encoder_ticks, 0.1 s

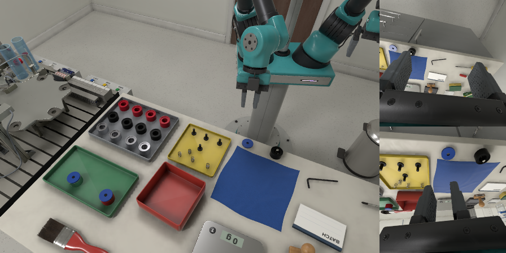R joints -10 21 114 -44 34 47, 619 -245 158, 36 -2 -93, 9 100 2, 26. L joints -33 27 84 -17 81 17, 573 60 320, 0 0 -100, 35 94 0, 94. Camera 1213 -367 731, -64 -8 -76, -10 100 -2
1929,2287,3349,1543,2440,2583,26,1674,2352,3007,1856,2964,2243,94

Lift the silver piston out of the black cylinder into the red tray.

1902,2328,3368,1426,2387,2701,26,1674,2352,3007,1856,2964,2243,94
